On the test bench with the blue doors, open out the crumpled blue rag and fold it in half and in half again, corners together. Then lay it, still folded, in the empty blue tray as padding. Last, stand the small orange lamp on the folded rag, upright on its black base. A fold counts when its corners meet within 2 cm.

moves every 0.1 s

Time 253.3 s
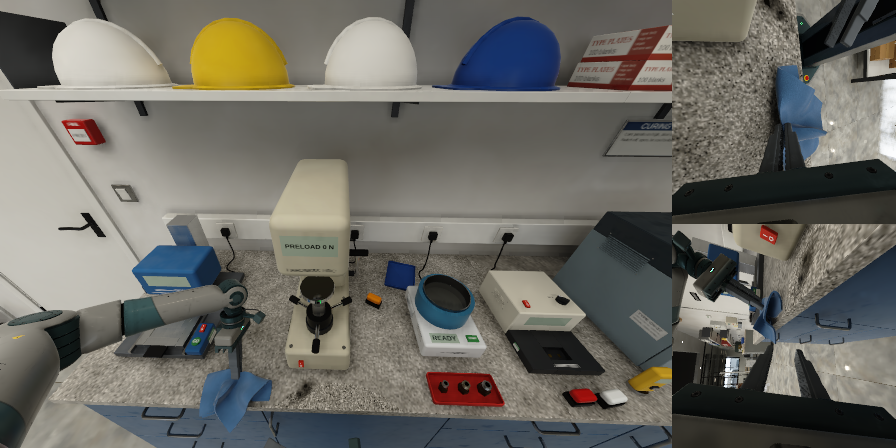C534 R457696289416535541531594484040e576659205 L423694328499590457498457410005e368599303

R452492508495504491500e410496474
R455496513497503494500 L501499499
R458501518
R460504521
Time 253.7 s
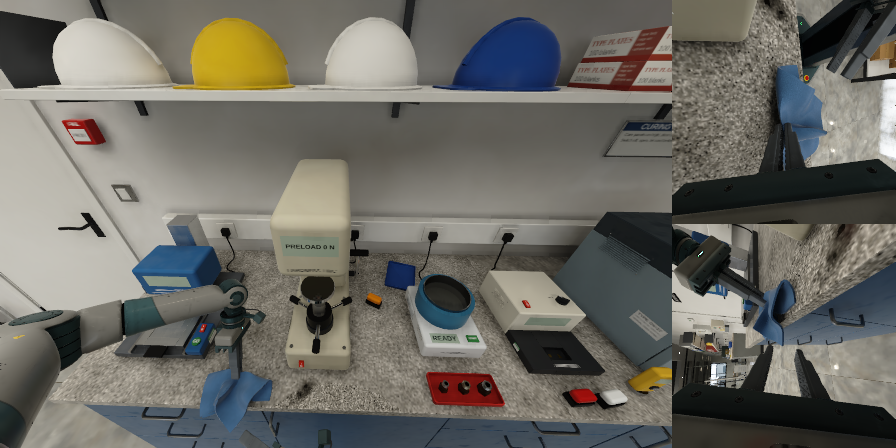C534 R442695293421543543538590479040e552659200 L423694328499590457498457410005e369600303

R465505520
R471506517e475504526
R476507513e486505526
R480508511e490504526
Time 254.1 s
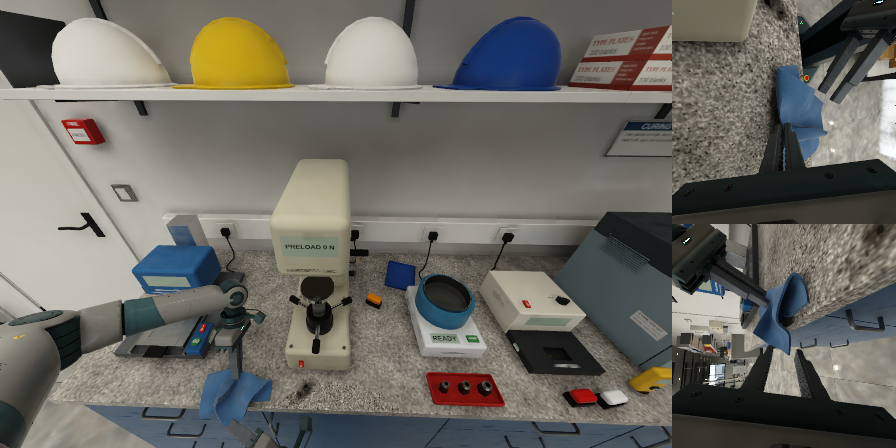C534 R432697298421544543538590479040e543660207 L423694328499590457498457410005e369600302

R481508510e493504526
R483509509e494504526
R488506506e497503520
hold
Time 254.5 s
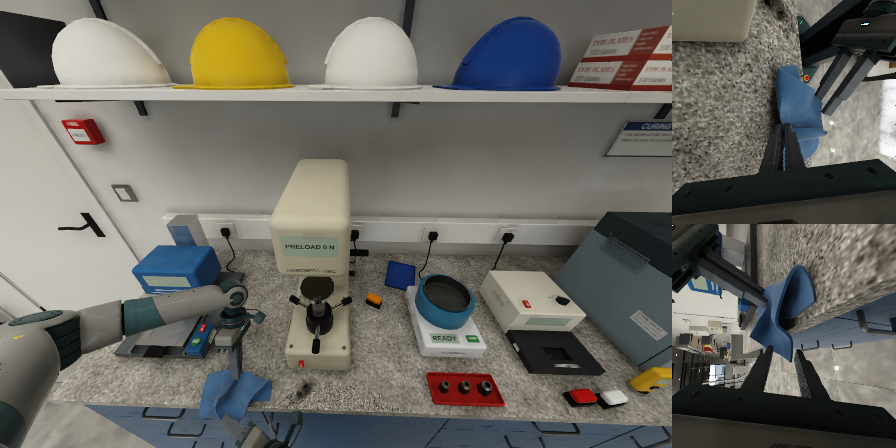C534 R426700301421544543538590479040e541661214 L423694328499590457498457410005e368600302

hold
hold
hold
hold
hold
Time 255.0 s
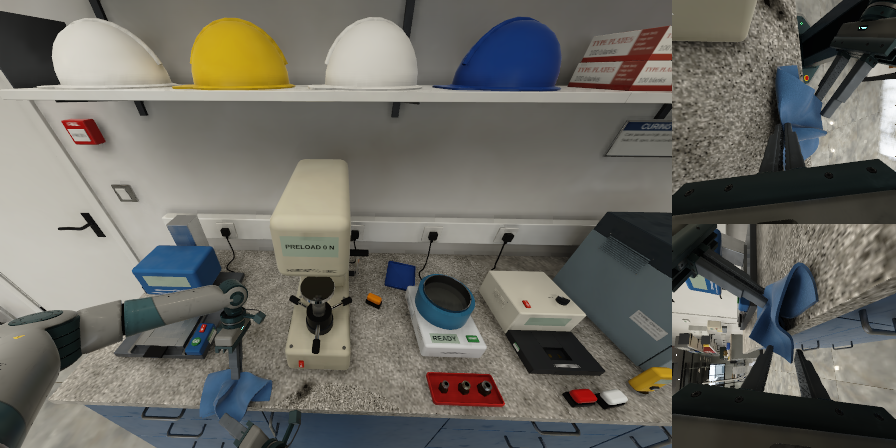C534 R425700302421544543538590479040e541661215 L423694328499590457498457410005e368600302

R501499499500500500460
hold
R501499499
hold
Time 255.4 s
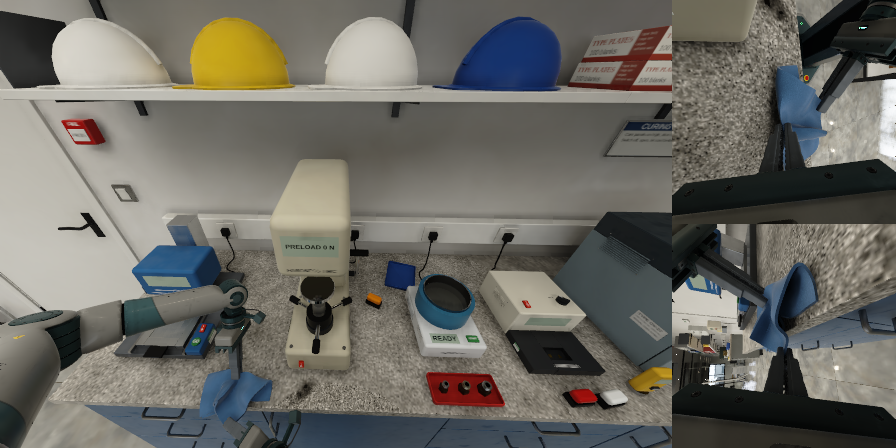C534 R425700302421544543539590479003e541661215 L423694328499590457498457410005e368600302

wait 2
R504497499500498500500
R510493500500494499500
R516489501500491499500
R521488501500489499500
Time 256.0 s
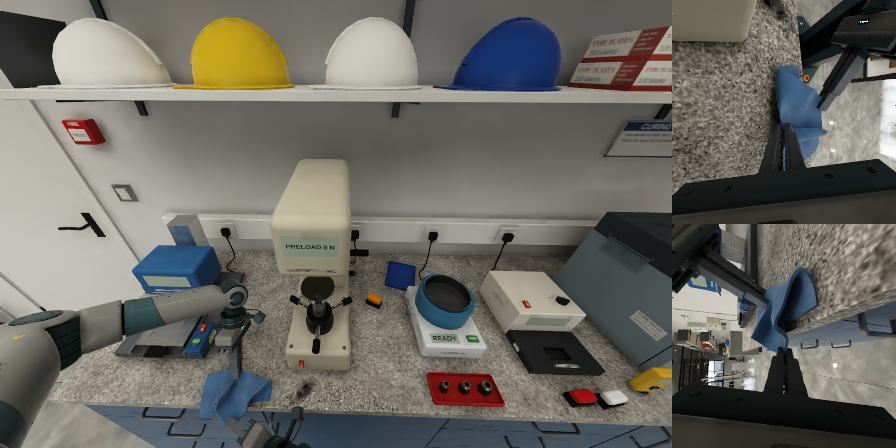C534 R427699302420544540540590480003e545662218 L424694328499590457498457410005e369600303

R522487502500488499500
R524489502500487499500
R524492503499487499500
R525494503499486499500
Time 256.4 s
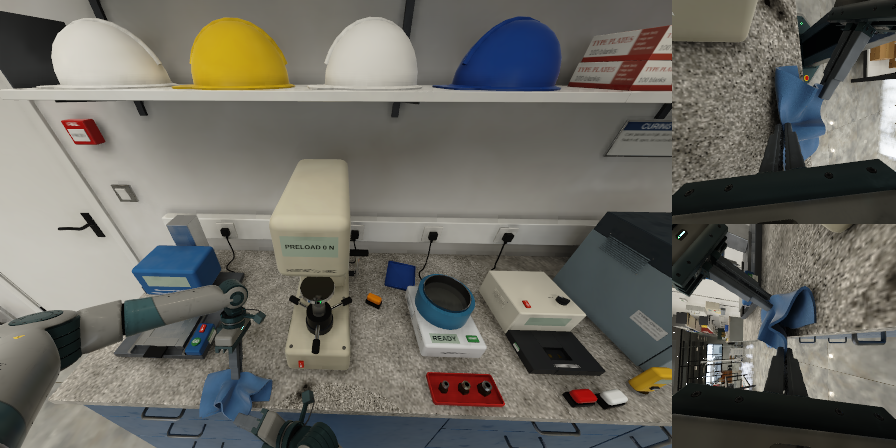C534 R434695303416546529544589486002e557664229 L423694328499590457498457410005e368600302

R525496504499487500500
R526497504500487500500
R526498504500487500500
R526498504500487499500
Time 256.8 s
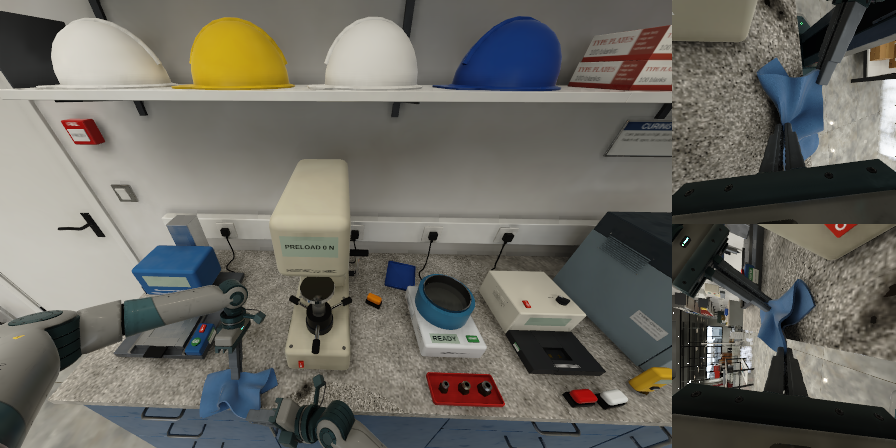C534 R442695304413546516546589491002e569663243 L423694328499590457498457410005e368600302

R522498504500489499500
R515498502
hold
hold
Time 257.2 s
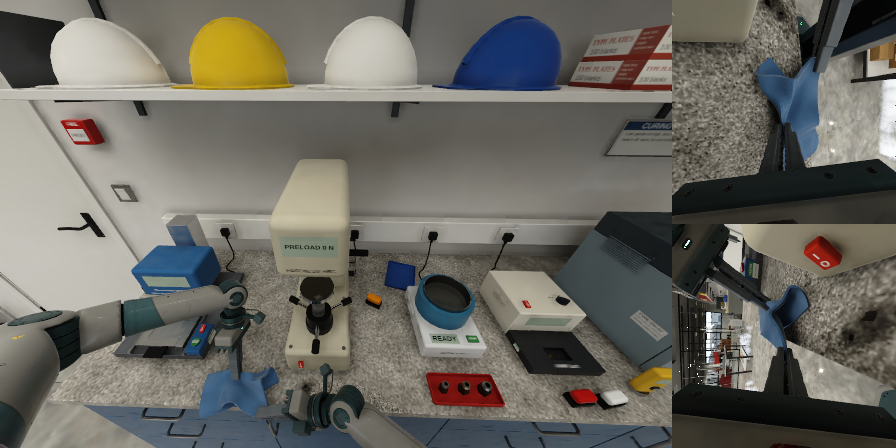C534 R447694305412547508547588495002e576661252 L423694328499590457498457410005e368599302

hold
hold
hold
L501495501501500500530
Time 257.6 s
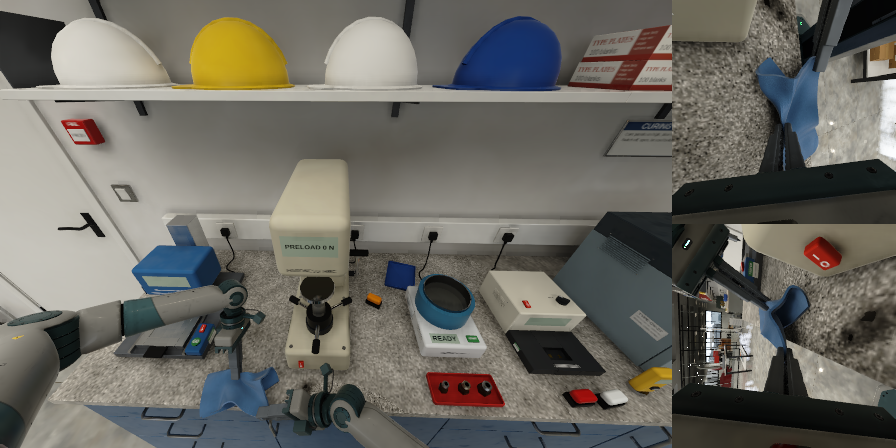C534 R447694306412547508547588496002e577661252 L423694328499590457498457410005e368600302

L501490503
L502483504504498500500
L504476505506496501500
L505468507508493502500
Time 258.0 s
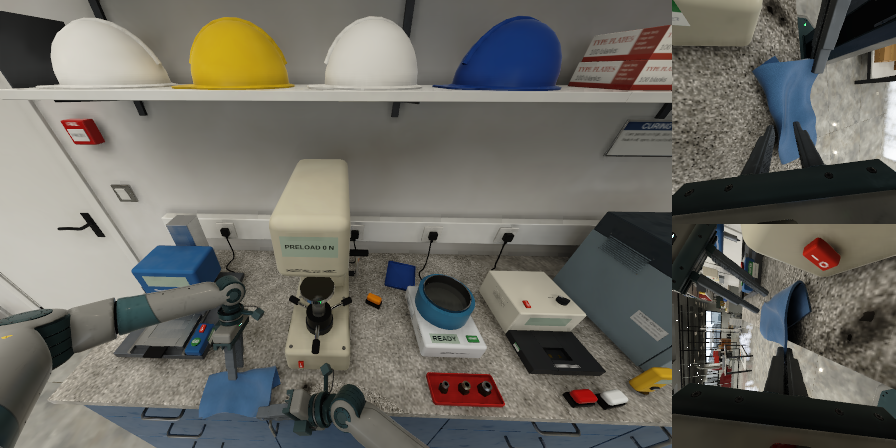C534 R447694305412547508547588495002e577661252 L424689329499592461501461408035e366597301

L506464507509492502500
L504471505507493501500
hold
hold
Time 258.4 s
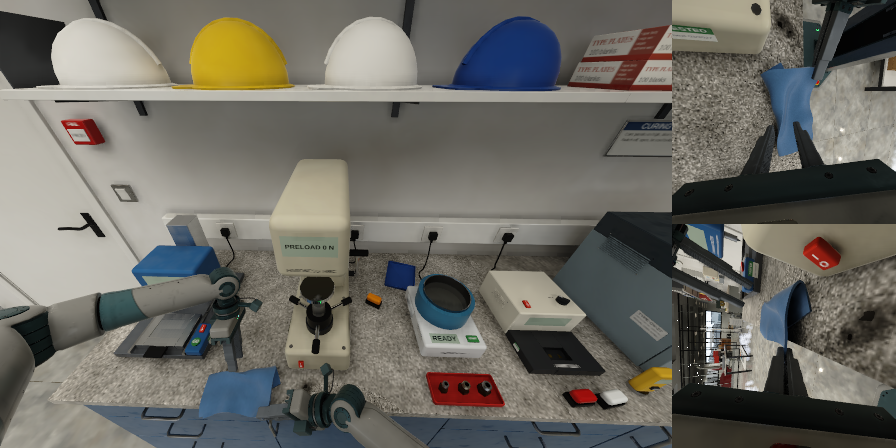C534 R447694306412547508547588495002e577661252 L425681331501595468507468406035e363593300

hold
hold
L515499497504495502465
L528499494509491503500
L539499492513487504500
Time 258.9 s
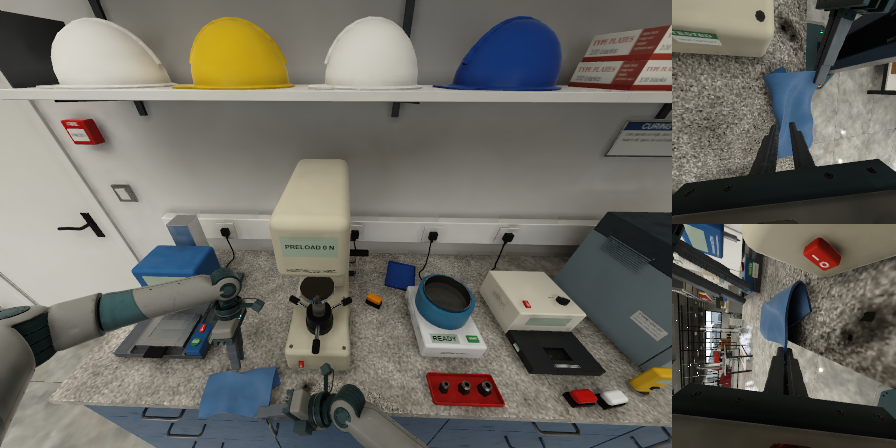C534 R447694305412547508547588495002e577661252 L426681331501595470510470405021e363593300

L542498492514486504500
L543498492514485503500
L541498492513486503500
L531499494510490502500
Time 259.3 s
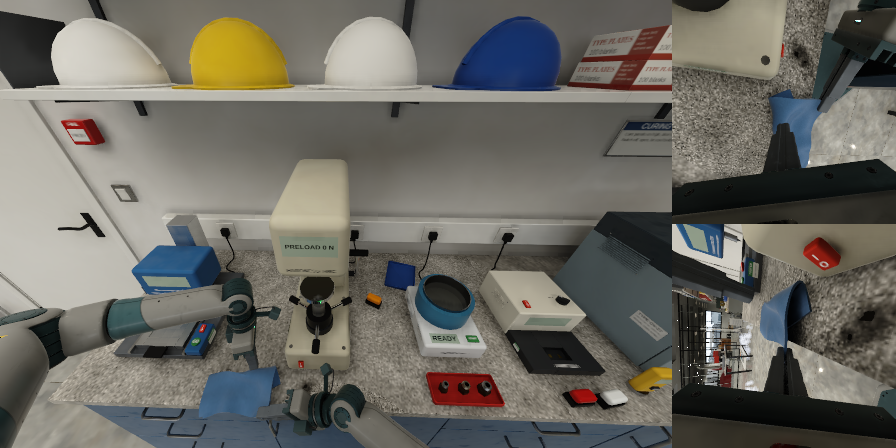C534 R447694306412547508547588495002e577661252 L441680329500599486528487405000e366597301

hold
hold
hold
hold
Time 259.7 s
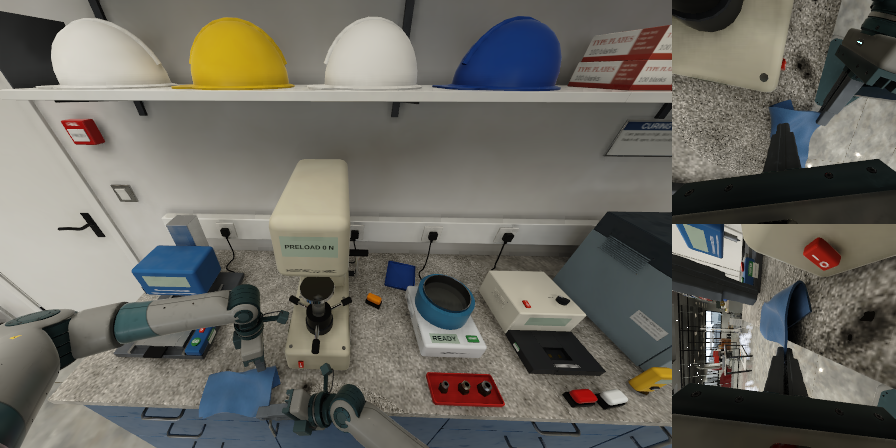C534 R447694306412547508547588495002e577661252 L445680328499600491532492406000e368599302

hold
R494498497501504503500 L505501497498500500500
R487497495502509506500 L508503495495500500500e508501508
R481497492502512508500 L511504493493500500500
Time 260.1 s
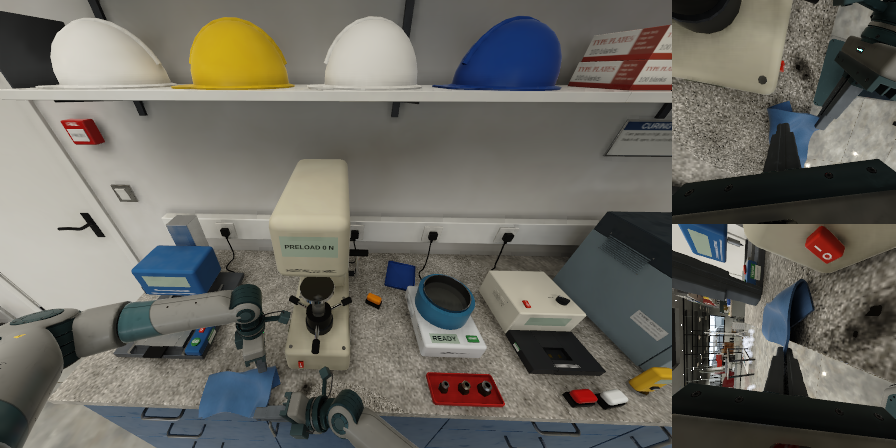C534 R445694305411544512544590494002e575662249 L446681327499599488532489406000e369599303

R480497491503514509500 L511504493492500500500
R480496492503515509500 L512504493491500500500
R480496492503515510500 L511505493491500500500
R480496492503515510500 L512505493491500500500
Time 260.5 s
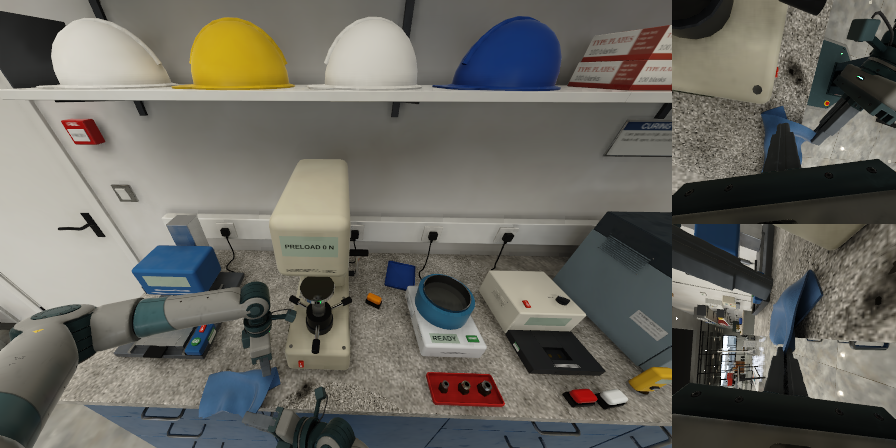C534 R438693303410535527533594491002e568664235 L449683326499598479532480407000e373601306

R481496493503514509500 L512505494492500500500
R486497494502510507500 L509503495
R493497496501506504500
L502500498499500500500
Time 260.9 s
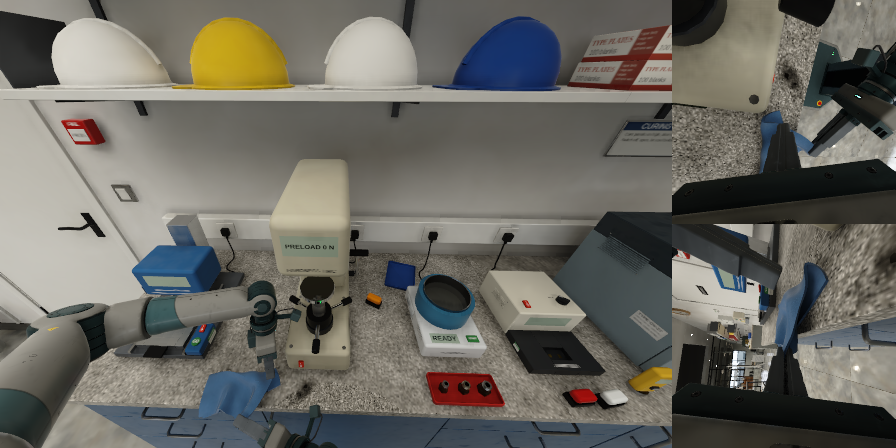C534 R434692301412528537526596489002e561664225 L452684325500596473532475409000e376603308

hold
hold
hold
L507507498506501494500
L513515498510502489500
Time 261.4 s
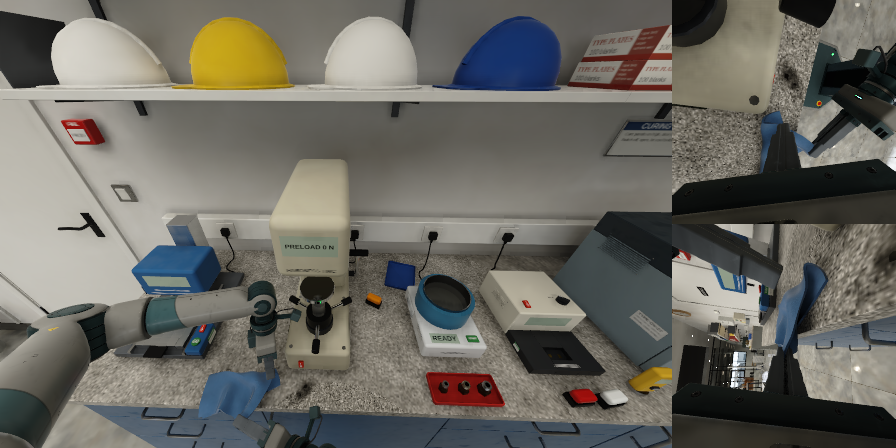C534 R434692301412528538526596489002e560664224 L452684324500596473532474409000e376603308

L513522497510502489500
L509523499
L504522502
L501520505
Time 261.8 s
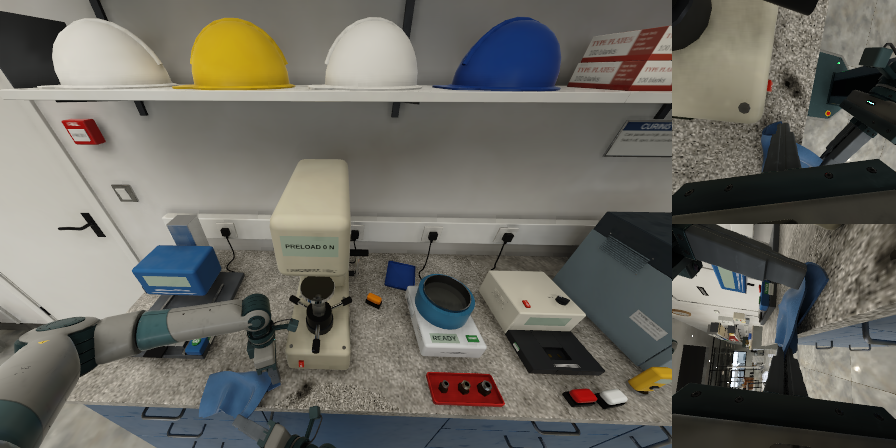C534 R434692301412528538526596489002e561664225 L455692325509598482528480406000e374606304

L498516507501500499500
L496511508
L496507508
L496506506
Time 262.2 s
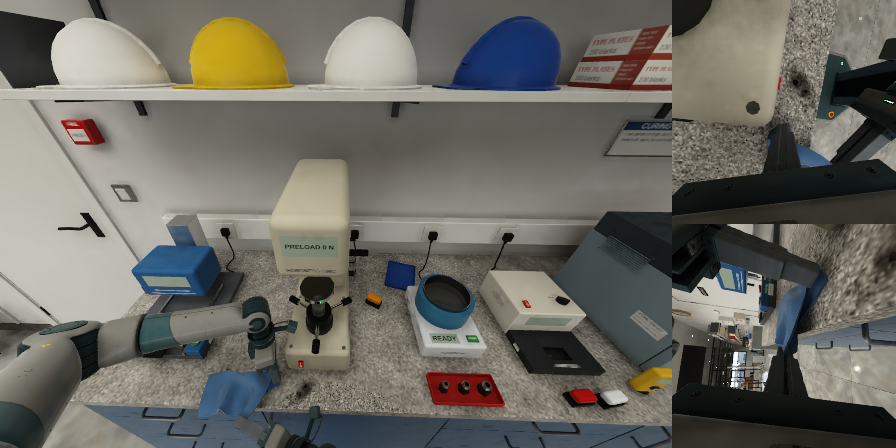C534 R434692301412528538526596489002e561664224 L454696327510598482528480406000e374608302

L498504503
L500503501
hold
hold
